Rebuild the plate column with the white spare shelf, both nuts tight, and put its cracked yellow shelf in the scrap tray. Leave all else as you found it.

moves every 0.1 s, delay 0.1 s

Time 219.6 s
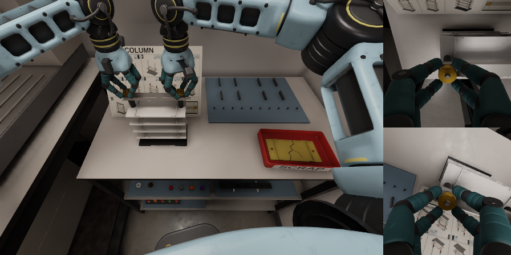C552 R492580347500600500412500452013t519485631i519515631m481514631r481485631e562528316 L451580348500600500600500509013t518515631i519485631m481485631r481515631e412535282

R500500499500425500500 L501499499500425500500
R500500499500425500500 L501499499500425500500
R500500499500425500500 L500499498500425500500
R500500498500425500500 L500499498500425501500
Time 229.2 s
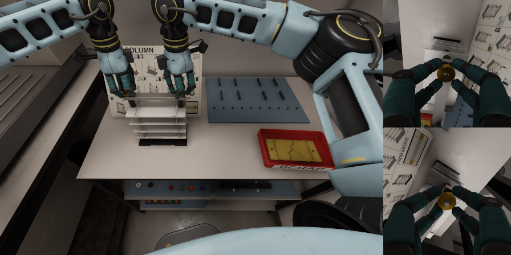C552 R492580348500600500562499421013t519485631i519515631m481515631r481485631e562534318 L451580348500600500475500597013t518515631i519485631m481485631r481514631e412532281

R500499499500425500500 L501499498500425500500
R500500499500425500500t500505500i500495500m500495500r500505500 L501499499500425500500t500494500i500506500m500505500r500494500
R500500499500425500500 L500500499500425500500
R501500499500424500500t500505500i500495500r500505500 L500500499500425500500t500494500m500505500
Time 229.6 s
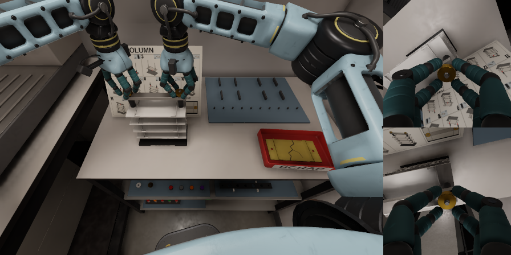C552 R492580348500600500600500491012t519486631i519514631m481514631r481486631e562535318 L451580348500600500412500547011t518514631i519486631m481486631r481514631e413529281

R501501499500424500500t500505500i500494500m500495500r500505500 L500501499500425500500t500499500i500500499m500505500r500494500
R501501499500449500500t500505500i500494500m500495500r500505500 L501501499500448500500m500505500r500495500
R501502499500492500500t500505500i500499499m500495500r500505500 L500501499500489500500t500496498i500505498m500504498r500496498
R501501498500534500500t500501500i500497499m500499500r500502499 L500501499500529500500t500490496i500513495m500510495r500490495
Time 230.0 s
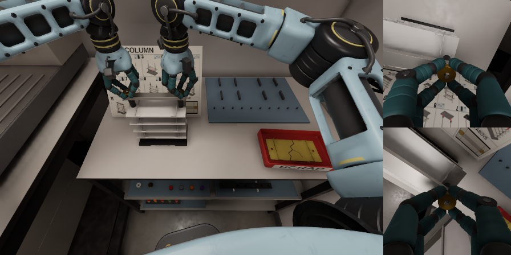C552 R492581348500600500576500565000t519492631i519509632m481509631r481491631e562537319 L451581348500600500404500472004t519510632i519490631m481491632r481507632e414528281

R500501499500560501500t500506497i500489495m500491496r500510495 L500501499500554500500t500487494i500519492m500515491r500485491
R500500499500570501500t499511495i500482492m500483492r500516492e499494499 L501500499500564500500t500488494i500519491m500516491r500484491
R501500499500573500500t499514493i500479489m500479489r500519490 L501499499500567500500t500489495i500518491m500516491r500483491
R501499499500573500500m500482490 L500499499500568500500r500484491
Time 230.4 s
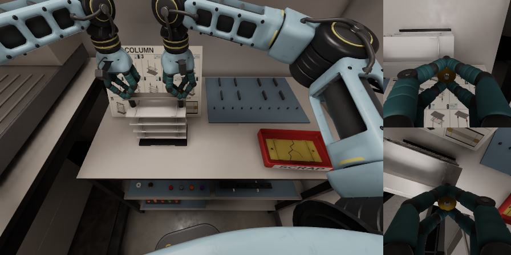C552 R492581348500600500597500524000t519494631i519506631m481506631r481496630e562536318 L451581348500600500401500511000t519505630i519493630m481494630r481505630e413529281

R500499499500573500500 L500499499500568500500t499493497
R500499499500573500500 L500499499500567500500t499493496m500516491
R500499499500573500500 L500499499500567500500i500517491r500483491e501503501
R500499499500574500500 L500499499500567500500
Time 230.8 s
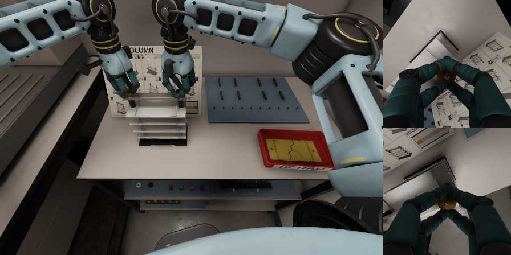C552 R492581348500600500590500456000t519497630i519503630m481504630r481498629e562535318 L451581348500600500427500569000t520502629i519495630m481494630r481505630e413531281

R501499499500574500500 L500499499500567500500m500513493
R501499499500574500500 L500499499500568500500t499493497
R501499499500573500500e498492498 L500499499500568500500
R501499499500573500500 L499499499500568499500
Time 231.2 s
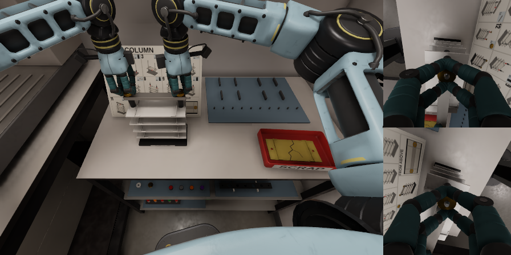C552 R492581348500600500521500402000t519496630i519503630m481504630r481498629e562533318 L451581348500600500501500600000t520501628i519495630m481497628r481503630e413532282

R501499499500573500500 L499499499500567499500m500513493
R501499499500574500500 L499499499500567499500
R501499498500574500500 L499499499501567500500
R501498498500574500500t499509495i500485492m500486492r500512493 L499499499501567500500t499494497i500514492m500511494r500486492
